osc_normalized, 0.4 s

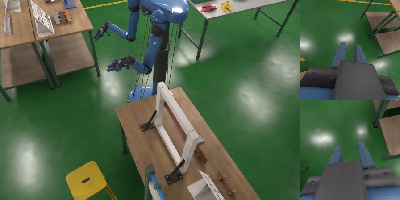R 406 -568 983, 74 -9 -67, -13 -99 0, 41. L 552 235 1245, 65 -52 -55, -52 -84 17, 25. Base. Camera 975 1585 2521, -33 -54 -77, -87 50 3

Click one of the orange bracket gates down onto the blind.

[0.000, 0.000, 0.000, 0.000, 0.000, 0.000, 0.13, 0.000, 0.000, 0.000, 0.000, 0.000, 0.000, 0.46, -0.777, 0.114, -0.005]
